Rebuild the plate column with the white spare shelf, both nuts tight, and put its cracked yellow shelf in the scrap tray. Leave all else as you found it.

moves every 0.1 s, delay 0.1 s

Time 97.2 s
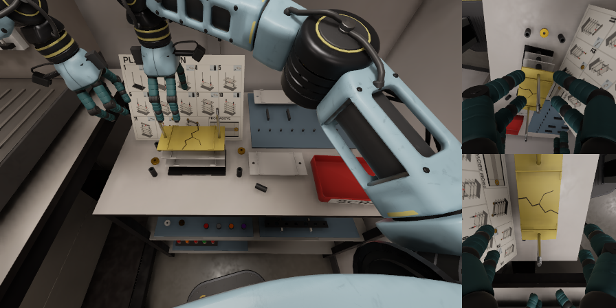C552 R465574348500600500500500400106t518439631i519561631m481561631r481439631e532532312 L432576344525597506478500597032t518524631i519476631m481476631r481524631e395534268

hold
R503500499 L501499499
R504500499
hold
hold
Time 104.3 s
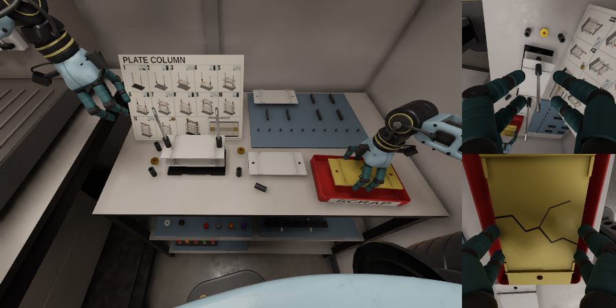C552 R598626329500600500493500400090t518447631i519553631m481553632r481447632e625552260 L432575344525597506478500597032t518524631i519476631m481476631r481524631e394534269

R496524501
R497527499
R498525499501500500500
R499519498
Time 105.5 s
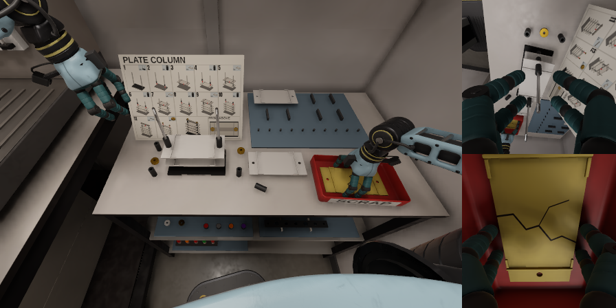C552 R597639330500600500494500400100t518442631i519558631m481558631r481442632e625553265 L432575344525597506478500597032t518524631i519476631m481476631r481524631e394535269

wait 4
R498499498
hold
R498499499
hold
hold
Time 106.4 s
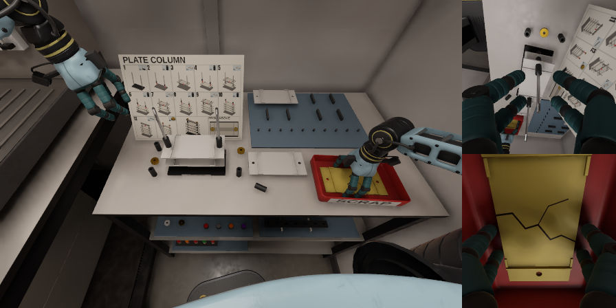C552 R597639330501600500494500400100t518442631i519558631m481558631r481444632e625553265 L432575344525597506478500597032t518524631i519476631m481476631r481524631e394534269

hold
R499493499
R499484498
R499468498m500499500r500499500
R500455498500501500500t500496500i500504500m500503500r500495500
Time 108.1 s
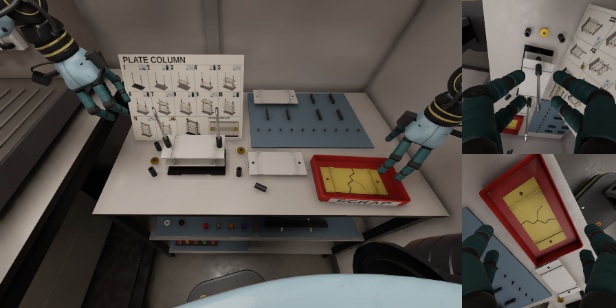C552 R607599325500600501445501416108t518438631i519562631m481562631r481438632e626552250 L431575345525597506478500597032t518524631i519476631m481476631r481524631e394534269

R505488497
hold
hold
hold
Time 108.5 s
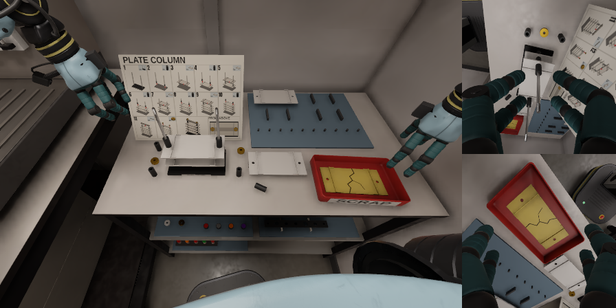C552 R610593324500600500434500425108t518438631i519562631m481562631r481438632e626553250 L431575345525597506478500597032t518524631i519476631m481476631r481524631e394535269

hold
R499499498 B500499502
B498498507
B496495515
B494492523
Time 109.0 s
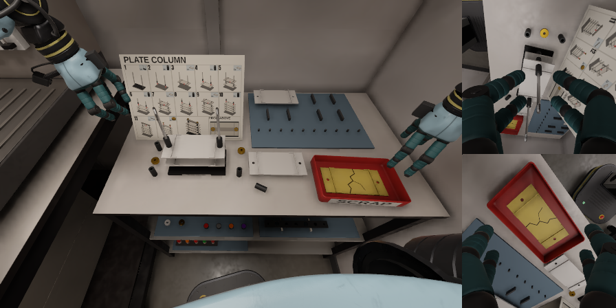C552 R611593324500600500434500425108t518438631i519562631m481562631r481438632e626553250 L432576344525597506478500597032t518524631i519476631m481476631r481524631e394535269

B492489532
B489487539
B487485547
B486482554
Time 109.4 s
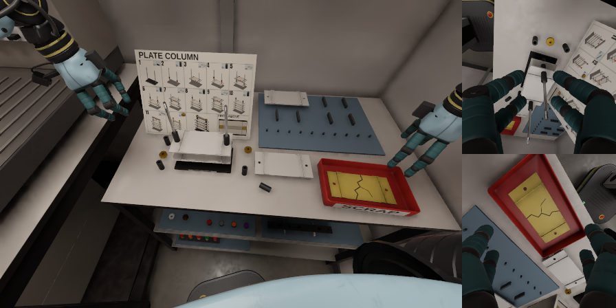C552 R611593323500600500434500425108t518438631i519562631m481562631r481438632e626553250 L432575344525597506478500597032t518524631i519476631m481476631r481524631e394534269

B485480561
B484478566
B482476571
B481474576
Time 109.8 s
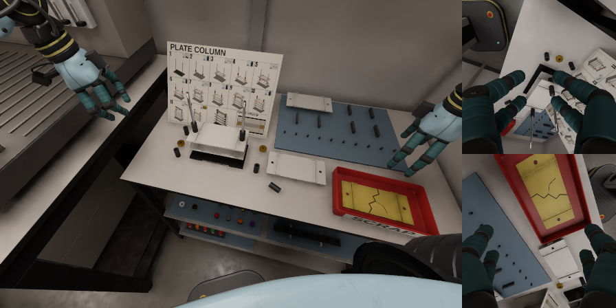C552 R611593324500600500434500425108t518438631i519562631m481562631r481438632e626553250 L432575345525597506478500597032t518524631i519476631m481476631r481524631e394535269

B480472581
B480471584
B479470586
B478470588
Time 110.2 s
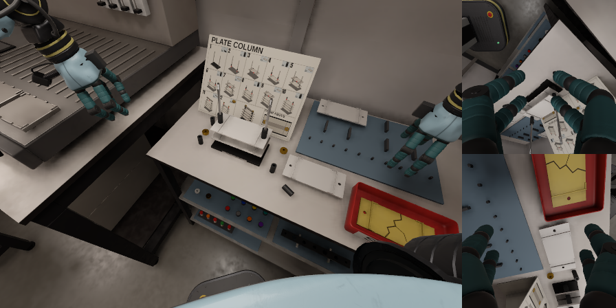C552 R611593324500600500434500425108t518438631i519562631m481562631r481438632e626553250 L432575345525597506478500597032t518524631i519476631m481476631r481524631e394535269

B478470589
B478470589
B479470588
B479470587
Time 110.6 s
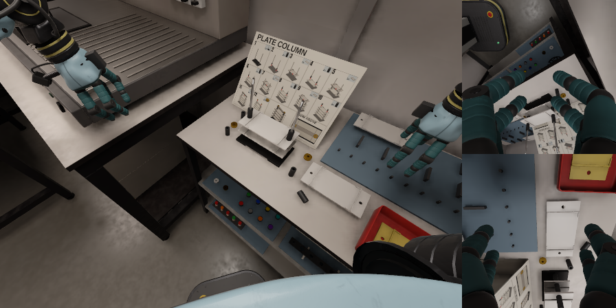C552 R610593324500600500434500425108t518438631i519562631m481562631r481438632e626553250 L431575345525597506478500597032t518524631i519476631m481476631r481524631e394535269

B479471585
B480472582
B481473578
B482475573
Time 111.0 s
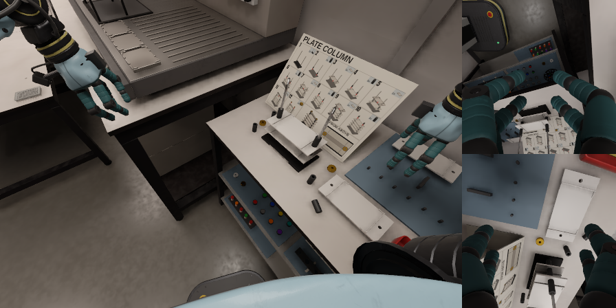C552 R610593324500600500434500425108t518438631i519562631m481562631r481438632e626553250 L431575345525597506478500597032t518524631i519476631m481476631r481524631e394535269

B482477568
R499499499 B484479563
B486481557
B488483549
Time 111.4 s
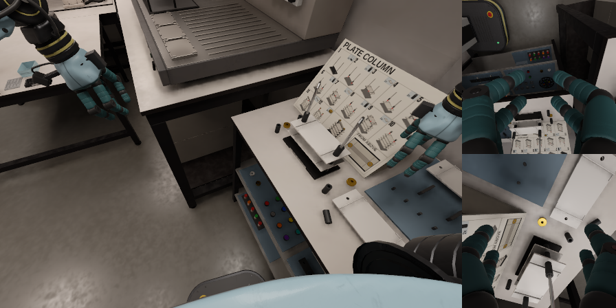C552 R610593324500600500434500425108t518438631i519562631m481562631r481438632e626553252 L431575345525597506478500597032t518524631i519476631m481476631r481524631e394535266

B489486542
B491489535
B493492527
B495494518
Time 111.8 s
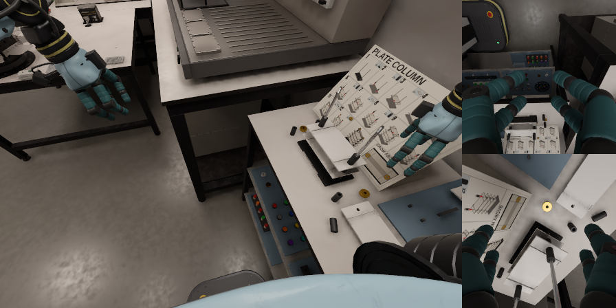C552 R610593324500600500434500425108t518438631i519562631m481562631r481438632e626553250 L431575345525597506478500597032t518524631i519476631m481476631r481524631e394535269

B497496510
hold
hold
hold
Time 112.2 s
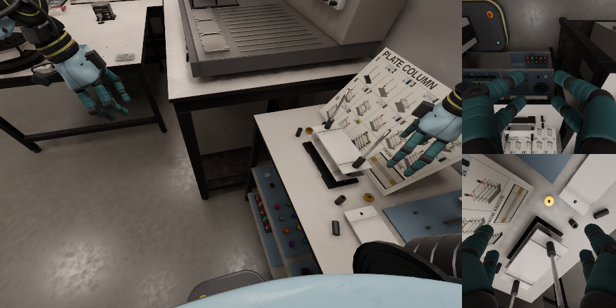C552 R610593324500600500434500425108t518438631i519562631m481562631r481438632e626553251 L431575345525597506478500597032t518524631i519476631m481476631r481524631e394535269

hold
hold
hold
hold
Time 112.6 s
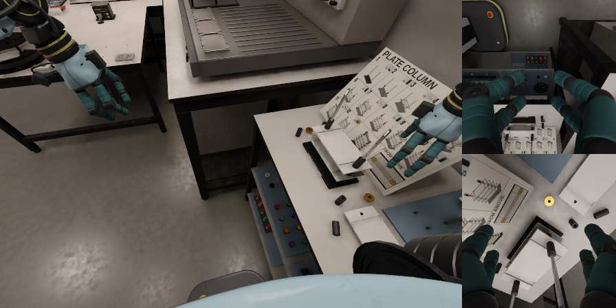C552 R610593324500600500434500425108t518438631i519562631m481562631r481438632e626553250 L432575345525597506478500597032t518524631i519476631m481476631r481524631e394535269

hold
R499501499 L499502499
R499507499e500508501 L499508498e501508501
R499516498e500517501 L499517498e501518501
R499526498e500527501 L499526498e501527501
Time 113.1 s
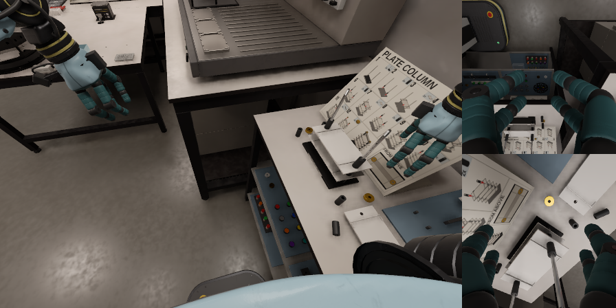C552 R610593324500600500434500425108t518438631i519562631m481562631r481438632e626553250 L431576345525597506478500597032t518524631i519476631m481476631r481524631e394535269

R499533499e500531501 L499533499e500532501
R499534499e500530500 L500534499e500532501
R500532499e500529500 L500533499e500531501
R500529498e500528500 L499529498e500529501
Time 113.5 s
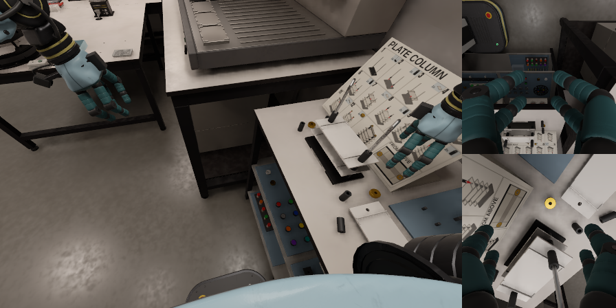C552 R610594324500600500434500425108t518438631i519562631m481562631r481438632e626553250 L431577345525597506478500597032t518524631i519476631m481476631r481524631e394535269

R500526498e500527501 L499526498e501527501
R499519499e500526503 L499519498e502524501
hold
R499504499
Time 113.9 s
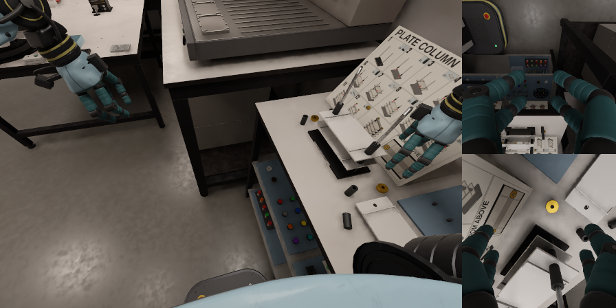C552 R610594324500600500434500425108t518438631i519562631m481562631r481438632e626554250 L431577344525597506478500597032t518524631i519476631m481476631r481524631e394536269

hold
hold
R501497493500501500500t500502500i500498500m500498500r500502500
R504494486500503500500t500504501i500493502m500494502r500506502
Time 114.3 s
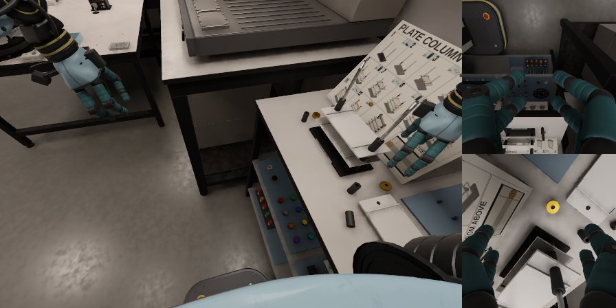C552 R610593324500600500434500425108t518438631i519562631m481562631r481438632e626553250 L431575344525597506478500597032t518524631i519476631m481476631r481524631e394534269

R509488473500506500500t500501500i500499500m500498500r500502500e499496474
R515483461500509500500t500506501i500490502m500490502r500510502e496488461 Le501501502
R521479450500512500500t500499499i500502499m500502499r500498499e492479449 Le501501502
R528477445500514500500m500502499e486472443
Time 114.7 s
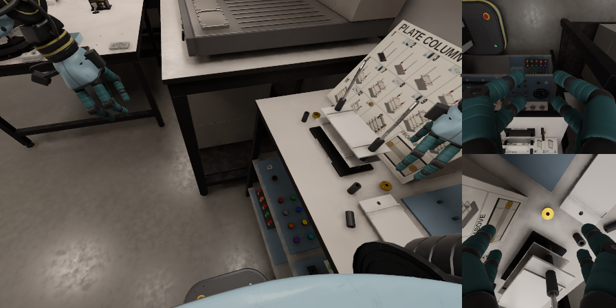C552 R613590317500600500430500428101t518441632i519558632m481558632r481442632e625552243 L431575344525597506478500597032t518524631i519476631m481476631r481524631e394534269

R539484449500515500500r500495498
R549492458499516500500
R558504471499516500500
R564513482499515500500
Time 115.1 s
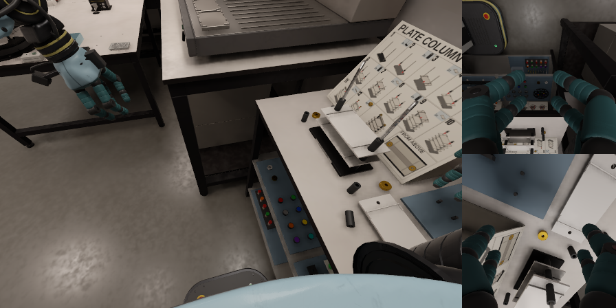C552 R624585302500600501420500440104t518440631i519560631m481560632r481440631e621546227 L431575345525597506478500597032t518524631i519476631m481476631r481524631e394535270

R568519489500515500500e501500502
R569521492500514499500e504502509
R568521492500514499500e506505514
R568522493500514498500
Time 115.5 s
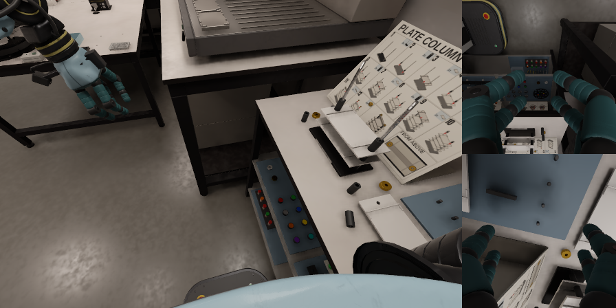C552 R644589298498600500411499454105t518440631i519560631m481560631r481439631e621545226 L431575345525597506478500597032t518524631i519476631m481476631r481524631e394535269

R568522493500515498500
R567522494500514498500
R563520495500513498500
R557518497500510498500
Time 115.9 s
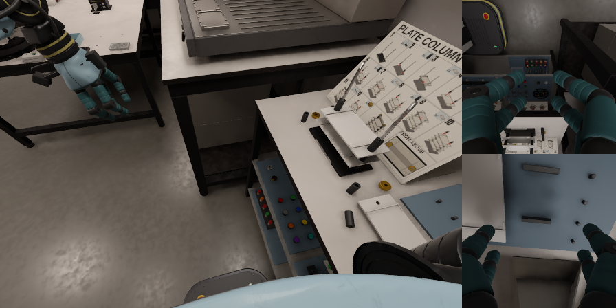C552 R666597296498600500405498468105t518440631i519560631m481560631r481439631e623546233 L431575345525597506478500597032t518524631i519476631m481476631r481524631e394535269

R551516500500507498500
R545514503
R536511505
R526508505
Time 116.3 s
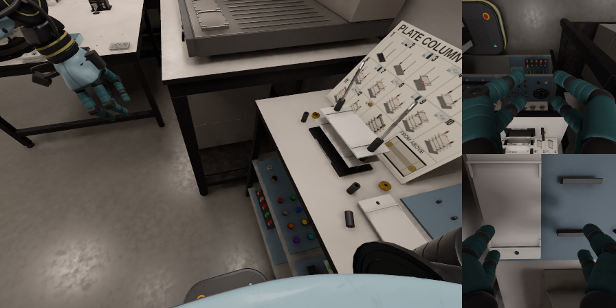C552 R683602296498600500403498477105t518440631i519560631m481560631r481439631e625547246 L431575345525597506478499597032t518524631i519476631m481476631r481524631e394535269

R516505503
hold
hold
hold
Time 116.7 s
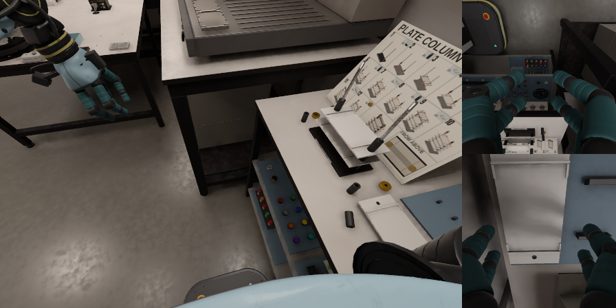C552 R690604297499600500403499477105t518440631i519560631m481560631r481439631e626548255 L431575344525597506478500597032t518524631i519476631m481476631r481524631e394535269

hold
hold
R501505500
R503511500500500499500
R505521500
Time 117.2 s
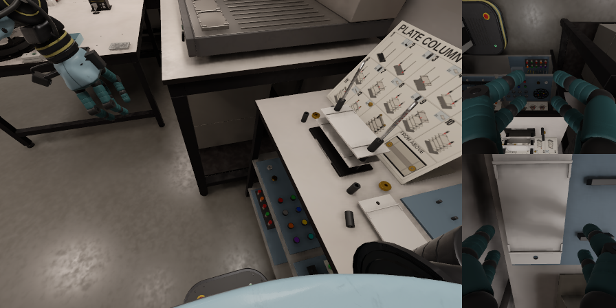C552 R690605297500600500403500477105t518440631i519560631m481560631r481439631e626548256 L431575345525597506478500597032t518524631i519476631m481476631r481524631e394535269

R505528500
R503527500
R501520500t500507500i500494500m500495500r500506500
R500512499t500512500i500488500m500489500r500512500
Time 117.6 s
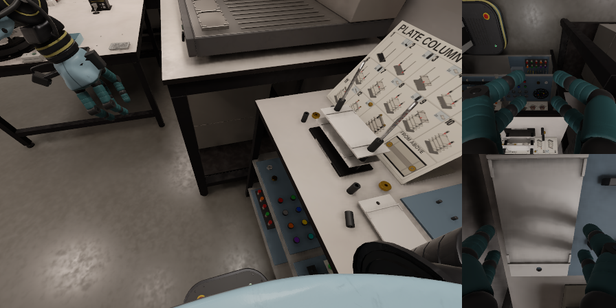C552 R692613298500600500403500477105t518440631i519560631m481560631r481439631e625550260 L431575345525597506478500597032t518524631i519476631m481476631r481524631e394535269

R499506498m500489500r500512500
Rt500502501i500497501m500497501r500504501
R499501499t500508502i500486502m500487502r500512502
Rt500516502i500475502m500475502r500524502
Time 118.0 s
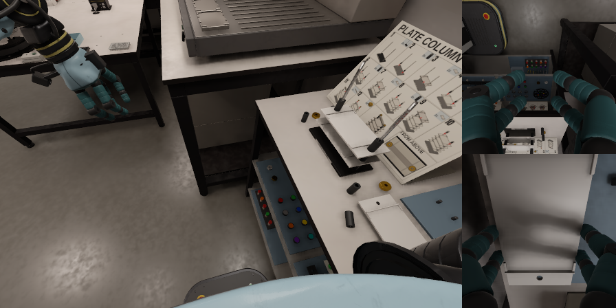C552 R692616298500600500403500477092t518447630i519555631m481555631r481446631e625551261 L431575345525597506478500597032t518524631i519476631m481476631r481524631e394535269

Rt500519501i500471501m500471501r500529501
Rt500519501
Ri500471501
R500499499 L500498499
R500493499e500495501 L500491499e501492501
R499484499e500486500 L500482499e501483501
R499473499e500477499 L499472499e501474501
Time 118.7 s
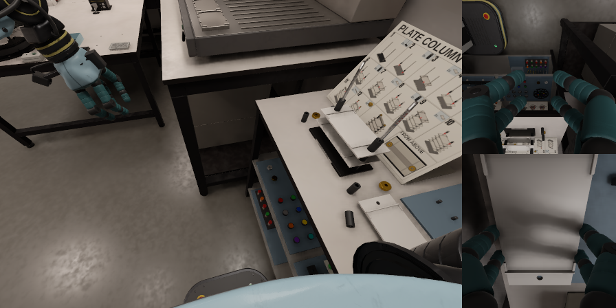C552 R692616298500600500403500477090t518448631i519554632m481554632r481447632e625551261 L431575345525597506478500597032t518524631i519476631m481476631r481524631e394535269

R498464498e500471498 L498466498e501469501
R498462498e500469500 L498465498e501468501
R498464498e500468501 L499467498e501468501
R499468499e500468502 L499469499e501469501
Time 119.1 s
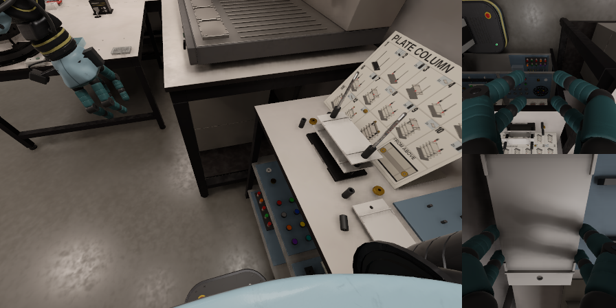C552 R692615298500600500403500477090t518448631i519554632m481554632r481447632e625552260 L431574345525597506478500597032t518524631i519476631m481476631r481524631e394534269

R499472499e500470503 L499473499e500470501
R499479499e500476503 L499480499e500476500
L499489498
hold
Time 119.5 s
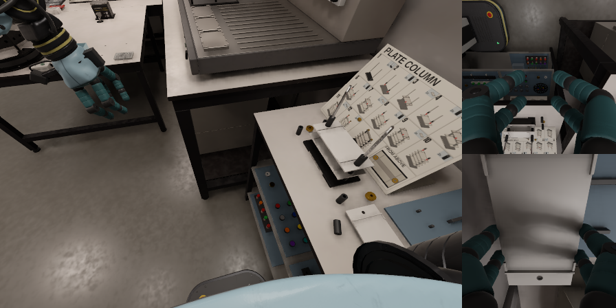C552 R692616298500600500403500477090t518448631i519554632m481554632r481447632e625552260 L431575345525597506478500597032t518524631i519476631m481476631r481524631e394534269

hold
hold
R493497498
R485494496
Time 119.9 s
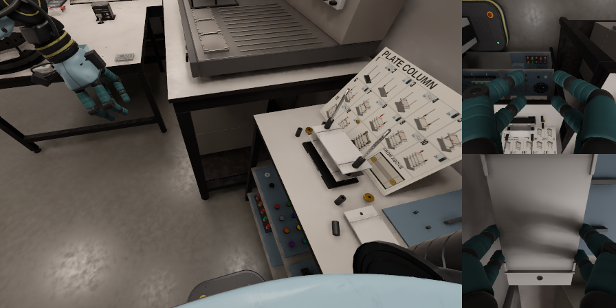C552 R692616298500600500403500477090t518448631i519554632m481554632r481447632e625552261 L431575345525597506478500597032t518524631i519476631m481476631r481524631e394534269

R470488492500499500500
R456482488500498500500
R443476486500498500500e492487432
R435474485500498500500e488488436
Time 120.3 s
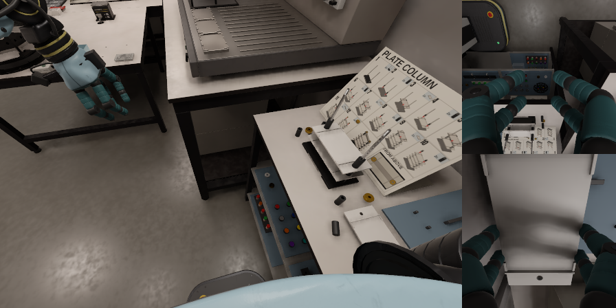C552 R683613296501600500403501476090t518448631i519554632m481554632r481447632e625550248 L431575344525597506478500597032t518524631i519476631m481476631r481524631e394534269

R431473484500498501500e485488443
R430474484500498501500e483489450
R430474485500497502500e482491456
R430473486500497502500e482491463
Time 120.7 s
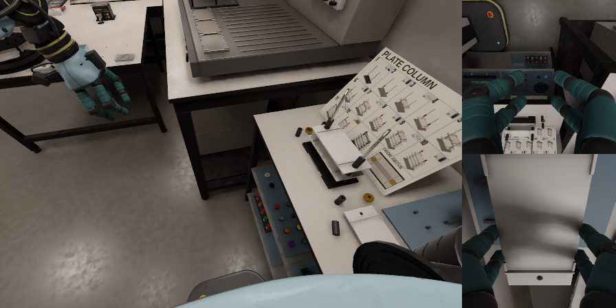C552 R662605292502600500403502474090t518448631i519554632m481554632r481447632e621545228 L431575345525597506478500597032t518524631i519476631m481476631r481524631e394534269

R431471491499496502500e484492470
R432468497499495502500e488494479
R436465507499493502500
R440462516499491502500
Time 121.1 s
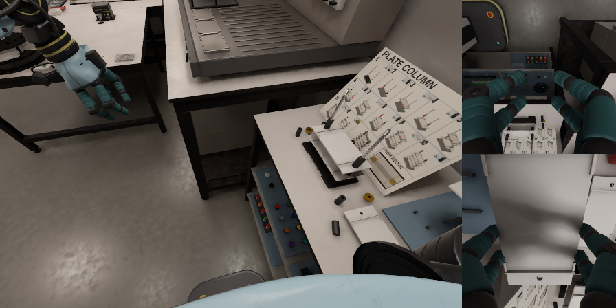C552 R641596290502600500405502470090t518448631i519554632m481554632r481447632e616543217 L431575345525597506478500597032t518524631i519476631m481476631r481524631e394534270

R446459526499489502500
R451458534500488502500
R454457539500487502500
R456457541500487501500e515481546
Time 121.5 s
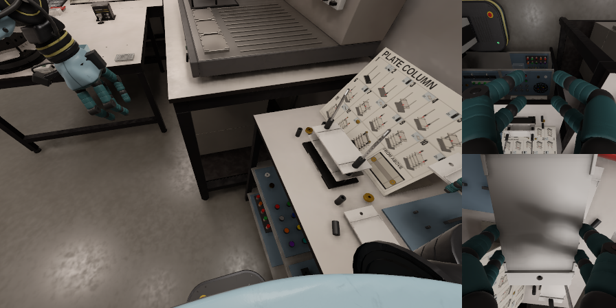C552 R624584298502600500408502460090t518448631i519554632m481554632r481447632e618540221 L431575345525597506478500597032t518524631i519476631m481476631r481524631e394534270

R453460541500487501500e511474549
R449464541500487501500e507470551
R444470539500487502500e504473552
R440476537500487502500e502479554
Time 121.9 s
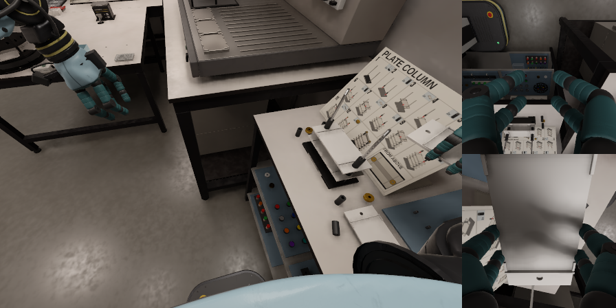C552 R610571311502600499415502447090t518448631i519554632m481554632r481447632e622533235 L431575345525597506478500597032t518524631i519476631m481476631r481524631e394534269

R435484534500487502500e500485556
R432490530501488502500e497489556
R430495528501488502500e492485554
R430497526501489502500e486481553
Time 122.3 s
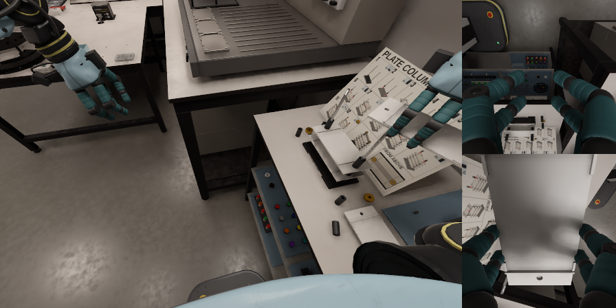C552 R590566322502600499423501436090t518448631i519554632m481554632r481447632e622527252 L431575345525597506478500597032t518524631i519476631m481476631r481524631e394534269

R430499525501489502500e478471550
R429499524500489502500
R431500523500489502500e464463543
R435500521500490503500e462468540
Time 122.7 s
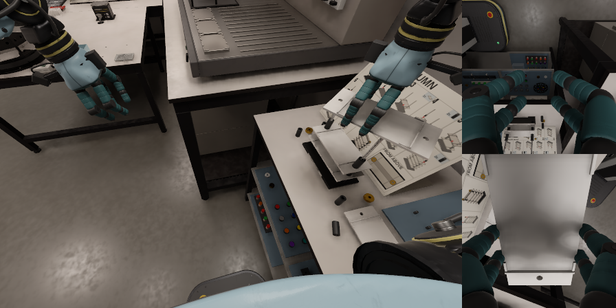C552 R569566330503600499431501428090t518448631i519554632m481554632r481447632e616518268 L431575344525597506478499597032t518524631i519476631m481476631r481524631e394534269

R447500517501492503500e469478532
R462500512501494503500
R478499506
hold
